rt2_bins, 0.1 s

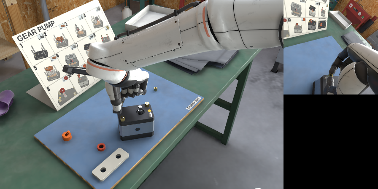R 626 -96 116, 0 0 -100, 34 -94 0, 0, tips 25 52 154, 26 81 157, 9 64 89, -15 61 79, -31 59 73. Base. Camera 199 396 708, 44 -62 -64, -82 -58 0

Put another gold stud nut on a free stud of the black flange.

0 128 128 127 127 129 128 255 128 128 128 128 128 128 128 128 128 128 128 128 128 128 128 128 128 128
